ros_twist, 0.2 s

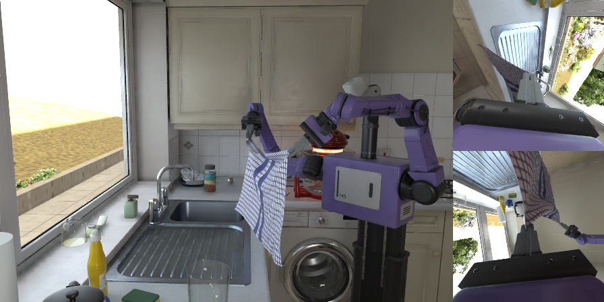R 297 -453 445, 72 51 -47, -58 81 0, 2. L 559 10 449, 34 -63 -69, 33 -61 72, 2. Camera 1502 754 634, -66 -74 -15, -75 66 0

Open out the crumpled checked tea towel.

right_twist: {linear: {x: 0.000, y: 0.000, z: 0.000}, angular: {x: 0.00, y: 0.00, z: 0.00}}
right_gripper: {position: 0.000}
left_twist: {linear: {x: 0.000, y: 0.000, z: 0.000}, angular: {x: 0.00, y: 0.00, z: 0.00}}
left_gripper: {position: 0.000}
